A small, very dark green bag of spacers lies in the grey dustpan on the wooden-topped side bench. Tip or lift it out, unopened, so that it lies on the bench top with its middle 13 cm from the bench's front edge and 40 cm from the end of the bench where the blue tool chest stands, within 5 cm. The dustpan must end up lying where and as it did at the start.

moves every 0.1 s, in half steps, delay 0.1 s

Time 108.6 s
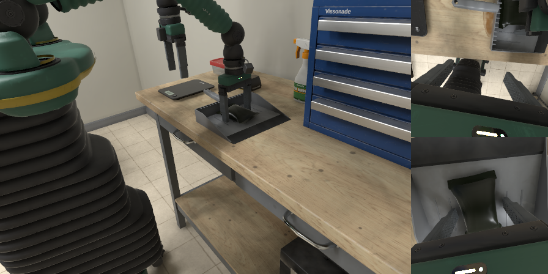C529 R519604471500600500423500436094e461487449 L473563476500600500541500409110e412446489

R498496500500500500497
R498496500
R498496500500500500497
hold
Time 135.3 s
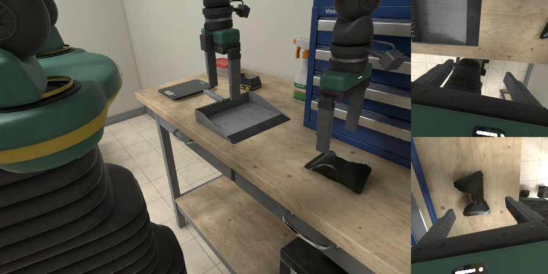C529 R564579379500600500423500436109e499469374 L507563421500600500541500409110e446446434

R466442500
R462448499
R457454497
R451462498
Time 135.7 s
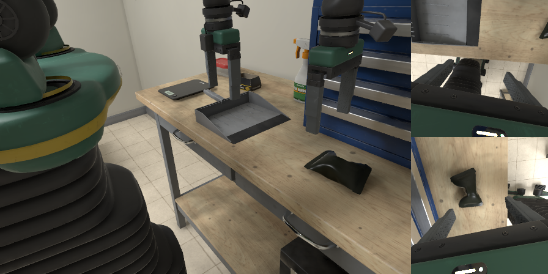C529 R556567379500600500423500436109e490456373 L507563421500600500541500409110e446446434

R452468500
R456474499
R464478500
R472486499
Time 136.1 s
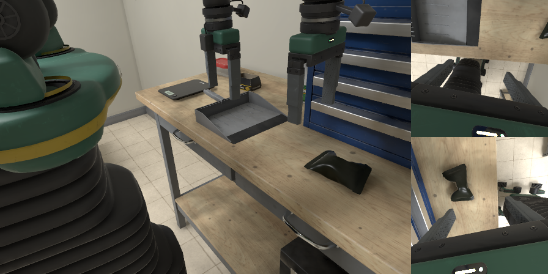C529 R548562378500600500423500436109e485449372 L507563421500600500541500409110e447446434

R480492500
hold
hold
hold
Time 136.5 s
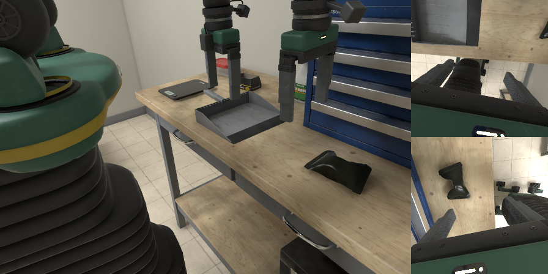C529 R545561378500600500423500436109e482447372 L507563421500600500541500409110e447446434

R496496500
hold
hold
hold
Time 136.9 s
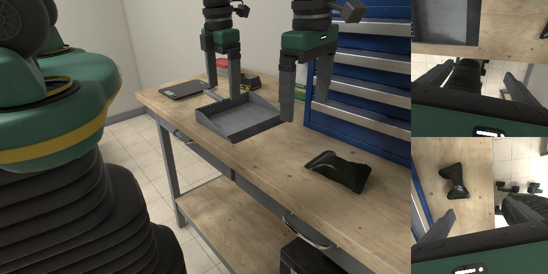C529 R545561378500600500423500436109e482447372 L507563421500600500541500409110e447446434

hold
hold
hold
hold
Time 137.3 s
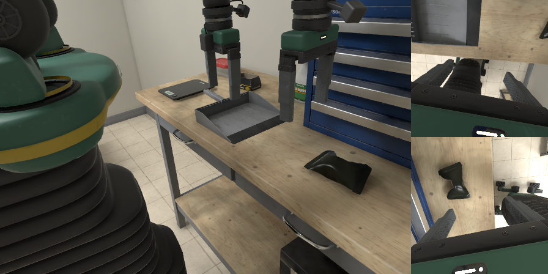C529 R545561378500600500423499436109e482447372 L507563421500600500541500409110e446446434

done
